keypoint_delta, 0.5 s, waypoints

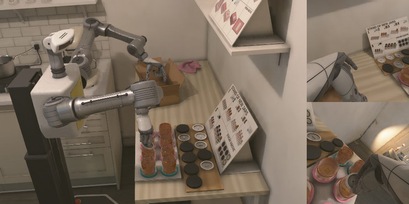R -83 991 1298, -6 100 -3, 17 -2 -99, 0, tips 19 44 123, 19 57 125, 7 48 70, -11 46 62. L -28 872 1753, 4 94 -34, -99 0 -12, 55, tips 11 -2 134, 16 -100 136, 7 -47 80, -11 -44 71. Base. Camera 1101, -3 50 86, 100 5 0

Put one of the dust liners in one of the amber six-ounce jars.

R499511500498501501498501501t503525486i505475481m500501499r500501498 L501500499495500499504500500t500501500i500500500m500500500r500500500 B500500500
